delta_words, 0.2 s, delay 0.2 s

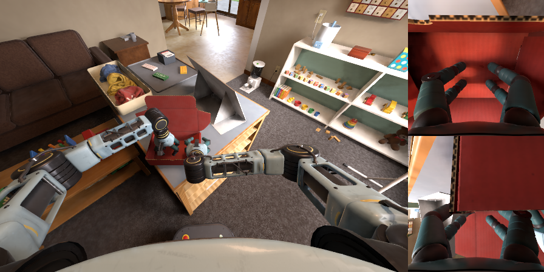R -29 525 361, -1 55 83, -100 -1 0, 39, tips 18 -27 131, 19 29 131, -19 27 131, -19 -27 131. L -174 580 352, 0 100 1, -100 0 0, 36, tips 18 27 130, 19 -25 130, -19 -26 131, -19 27 131. Base. Head -3 53. Camera 1417, 0 80 61, 100 0 0

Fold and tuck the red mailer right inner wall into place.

R up 2 away 2 tipaway 3 close 3t500500500i500496499m500500499r500499500 L left 1 down 8 near 1 tipaway 0 open 2t500500500i500498501m500499500r500500500 B500500500
